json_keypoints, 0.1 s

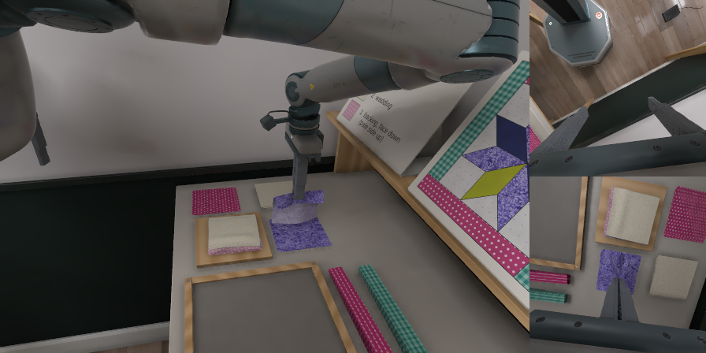R 500 -414 128, 0 0 -100, 94 35 0, 2. L 443 276 194, 0 0 -100, 0 100 0, 128. Base. Camera -222 -438 598, 85 13 -51, 15 -99 1
{"right": {"points": [499.7, -414.2, 248.0, 489.1, -417.6, 128.0, 510.0, -409.9, 128.0]}, "left": {"points": [442.9, 275.9, 313.6, 442.7, 349.9, 193.6, 442.8, 201.9, 193.6]}, "base": [0.0, 0.0, 0.000]}

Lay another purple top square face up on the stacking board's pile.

{"right": {"points": [507.8, -382.5, 254.9, 496.5, -385.7, 134.9, 518.6, -378.3, 134.9]}, "left": {"points": [442.9, 275.9, 313.6, 442.9, 349.9, 193.6, 442.9, 201.9, 193.6]}}
